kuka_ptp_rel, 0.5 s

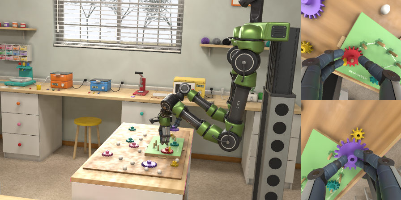R joints 10 -6 128 29 -93 138, 437 -232 859, 0 -1 -100, -76 -65 1, 12, tips 0 -14 146, 12 14 147, -12 15 147. L joints -13 0 120 30 -92 138, 457 76 858, 0 0 -100, 44 -90 0, 28, tips 0 23 146, 12 -22 147, -12 -22 147. Torso joints 573. Base. Camera 255 1837 1434, 16 -97 -20, -98 -17 4

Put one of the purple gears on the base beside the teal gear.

R: PTP_REL {A1 -14.83, A2 -3.42, A3 1.95, A4 -8.35, A5 6.96, A6 11.71}
R: GRIP(0.0)
L: PTP_REL {A1 14.89, A2 2.44, A3 -7.26, A4 5.66, A5 -2.53, A6 -12.96}
L: GRIP(28.9)
